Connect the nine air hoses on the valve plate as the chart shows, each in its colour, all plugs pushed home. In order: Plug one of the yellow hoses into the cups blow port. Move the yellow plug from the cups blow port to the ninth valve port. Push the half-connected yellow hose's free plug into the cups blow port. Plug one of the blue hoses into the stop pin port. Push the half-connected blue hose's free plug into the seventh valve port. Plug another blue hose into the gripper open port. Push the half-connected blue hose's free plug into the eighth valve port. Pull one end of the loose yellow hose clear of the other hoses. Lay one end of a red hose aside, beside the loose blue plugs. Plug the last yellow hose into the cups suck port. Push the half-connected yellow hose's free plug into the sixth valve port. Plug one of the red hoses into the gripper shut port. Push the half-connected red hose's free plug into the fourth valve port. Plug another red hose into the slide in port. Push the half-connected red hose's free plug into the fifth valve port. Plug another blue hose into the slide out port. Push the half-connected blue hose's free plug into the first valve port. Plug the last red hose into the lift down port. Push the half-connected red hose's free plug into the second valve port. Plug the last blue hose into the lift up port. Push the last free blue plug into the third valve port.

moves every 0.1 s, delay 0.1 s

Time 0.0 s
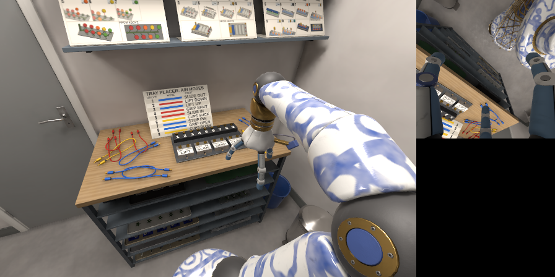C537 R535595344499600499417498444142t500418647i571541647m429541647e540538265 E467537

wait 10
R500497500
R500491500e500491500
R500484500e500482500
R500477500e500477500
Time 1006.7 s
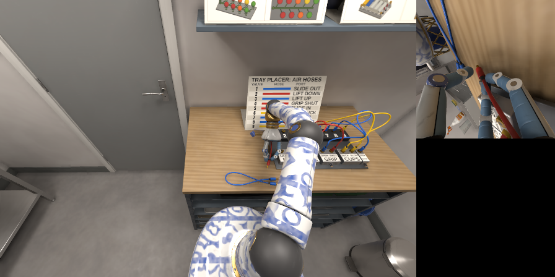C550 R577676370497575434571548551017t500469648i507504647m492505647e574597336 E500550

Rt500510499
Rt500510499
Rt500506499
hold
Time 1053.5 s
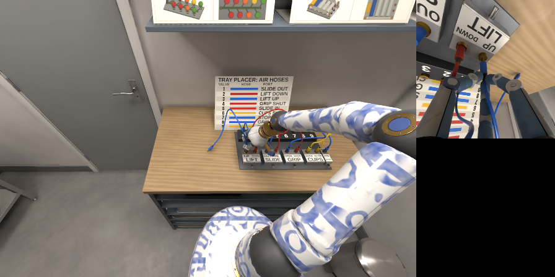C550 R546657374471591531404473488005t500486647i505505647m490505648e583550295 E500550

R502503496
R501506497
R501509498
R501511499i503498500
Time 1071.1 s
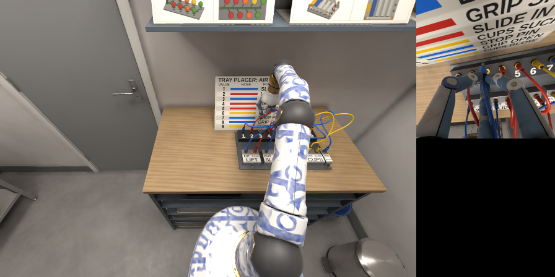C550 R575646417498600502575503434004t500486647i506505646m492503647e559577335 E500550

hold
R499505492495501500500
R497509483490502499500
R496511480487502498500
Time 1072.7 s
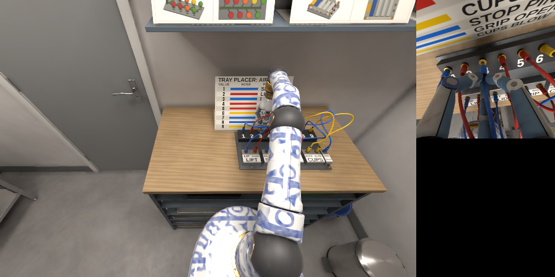C550 R575654410501599484573489433004t500486647i506505646m492503647e557586339 E500550

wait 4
R500499500
hold
hold
hold
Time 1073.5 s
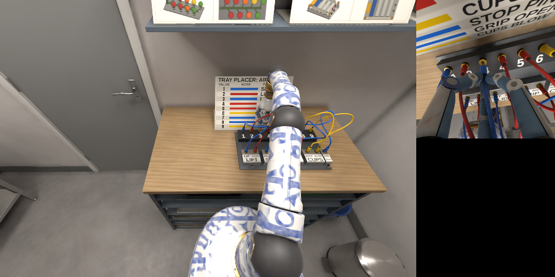C550 R575654410501599484573489433004t500486647i506505646m492503647e557585339 E500550

R500501500
R499503500
R499505499
R499506499
R500504499
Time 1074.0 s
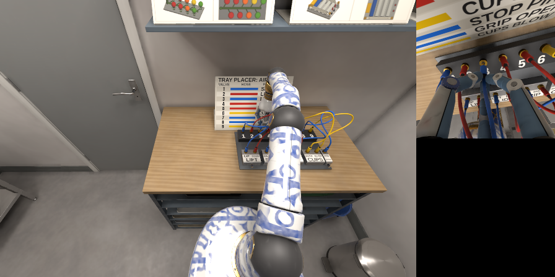C550 R574655410501599484573489433004t500486647i506505646m492503647e557585339 E500550

R500502499
hold
R500500500
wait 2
R499500500
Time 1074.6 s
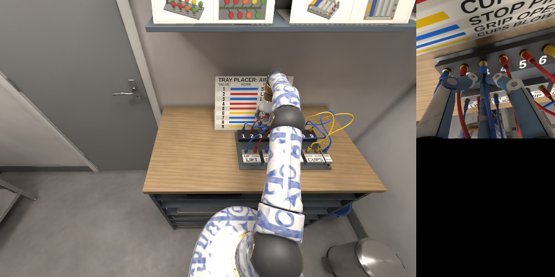C550 R574656409501599484573489433004t500486647i505505646m492503647e557585339 E500550

hold
R499501499
R500502499
R500503498
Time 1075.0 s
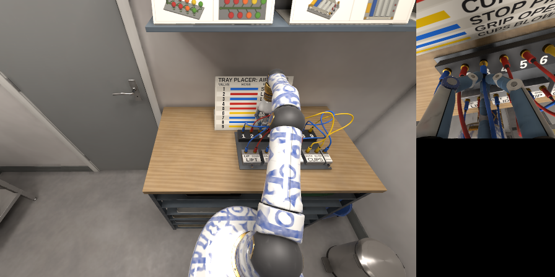C550 R574657409501599484573489433004t500486647i505505646m492503647e557585339 E500550

R500504498
R499503499
hold
R500502500
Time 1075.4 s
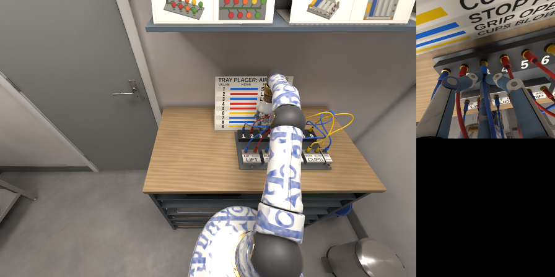C550 R574658409501599484573489433004t500486647i505505646m493503647e557584339 E500550

Rt500505499i503498501m501502500
Rt500507498i504497502m501503500
Rt500509497i505496502m502504500
Rt500509497i504494501
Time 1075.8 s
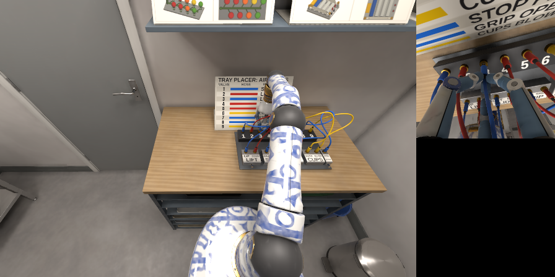C550 R574658409501599484573489433005t500489647i509505648m493506647e557584339 E500550

Rt500508496i501493499m503499499
Rt500506497i497494497m503495499
R500501500
R499501501
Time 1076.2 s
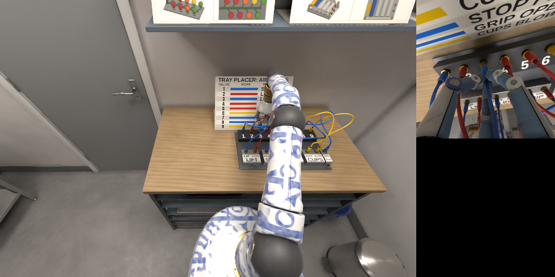C550 R574658409501599484573489433005t500491646i512501648m493508648e557584339 E500550

R499502502
R499503502
R500504501t500497500i494504498m500495498
R500506500t500494501i491504497m499493498
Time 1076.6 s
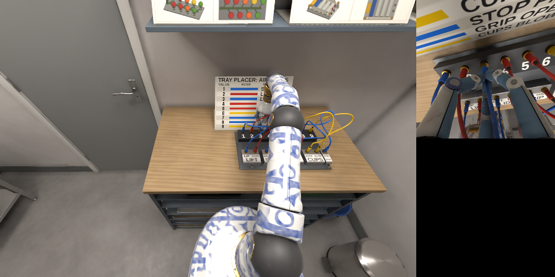C550 R574658410501599484573489433005t500491646i511501648m493507648e557586340 E500550

Rt500492502i489503497m499492498
Rt500493502i489502496m501491497
R500499500t500497502i491501497m504493496
Rt500501501i496498498m506497496
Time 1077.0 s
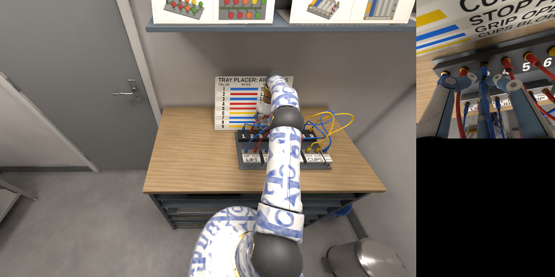C550 R574659409500599484573489433007t500482648i501506645m490499646e557586340 E500550

hold
Rt500511497i508497503m503507502
Rt500514494
Rt500515493i509497503m502508502
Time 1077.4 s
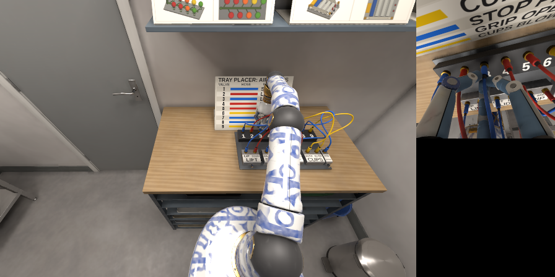C550 R574659409501599484573489433003t500488647i504508647m493504647e557586340 E500550

Rt500513493i508496501m501503500
Rt500510493i506495500m500499499
Rt500507495i504493499
Rt500502497i500491498
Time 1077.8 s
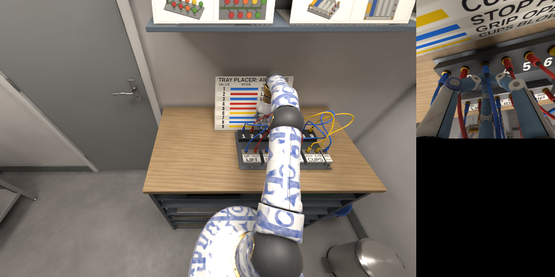C550 R574659409500599484573489433003t500492644i508509647m493505647e557586340 E500550

R501502500t500499500i497490498
R501503500
R501504500
R501506501
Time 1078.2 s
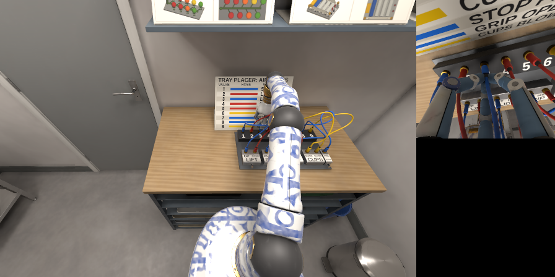C550 R574659409501599484573489433003t500490645i508507647m493504647e557585340 E500550

R501507501t500497503i499494499
R500508501t500498503i499492498
R500508501t500499503i498490497
Rt500498503i497489496
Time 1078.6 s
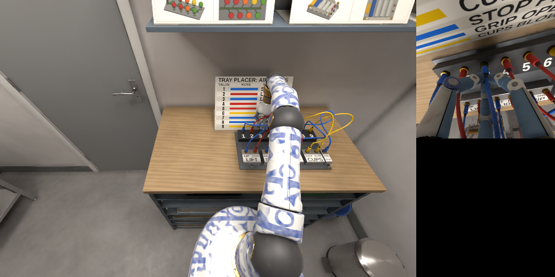C550 R574659410501599484573489433003t500490646i507507647m493504647e557586340 E500550

Ri496489496
Ri495488495
R501508501
hold
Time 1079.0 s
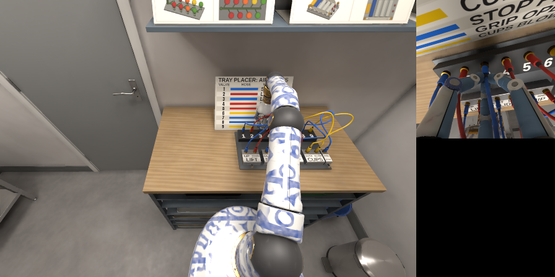C550 R574659410500599485573489433003t500490647i507507647m493504647e557586340 E500550

R501509500
R500510500
R500511501
R500511501
R500510500
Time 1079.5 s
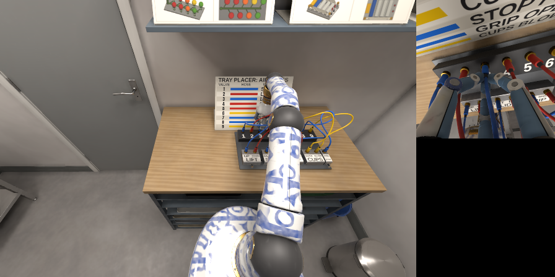C550 R574661410500599484573489433004t500489647i507507647m493504647e557586340 E500550

hold
hold
Rt500501500i501497499m499500500
R500505500t500496499i507500499m495503500
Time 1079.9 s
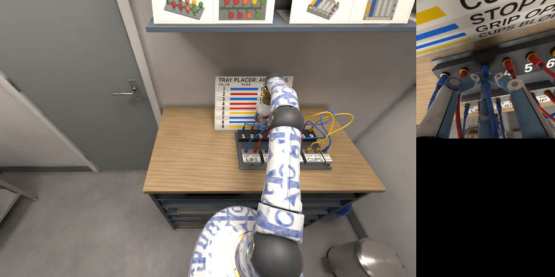C550 R573661410501599485573489433004t500489647i507507647m492504647e557586340 E500550

R500502500500500500500t500489499i513503499m490506500
R501500500t500486499i515503499m490506500
R500498500t500487499i514503499
R500498500t500496500i504502500
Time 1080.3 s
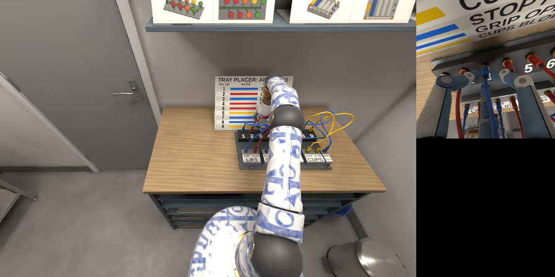C550 R573661409501599485573489433028t500477646i520510646m483510647e557585339 E500550

Rt500502501i498501501
Ri496500501
hold
hold
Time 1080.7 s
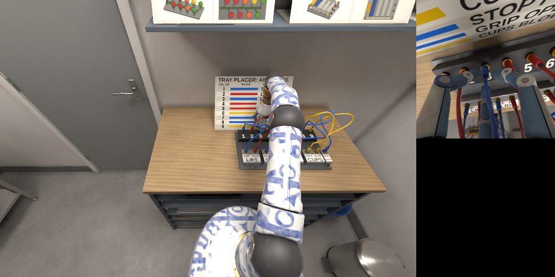C550 R573661409501599485573489433027t500479647i519511646m482510647e557585339 E500550

hold
hold
R500501500
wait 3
R499481499
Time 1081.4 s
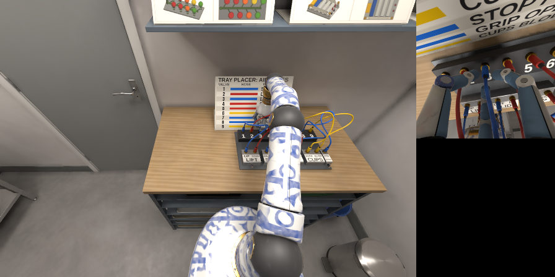C550 R573661409501599485573489433026t500479647i519511646m482511647e557585339 E500550

R499466499
R499472498
hold
R500499500
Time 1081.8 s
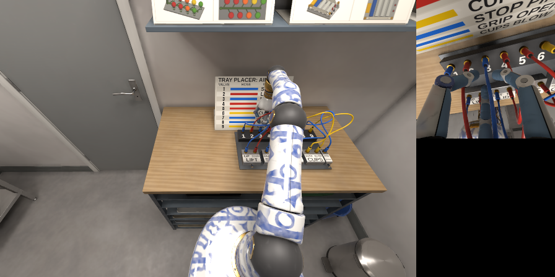C550 R573651409501599485573489433026t500479647i518511646m482511647e556581338 E500550

hold
R500498500
R499488501
R499478502
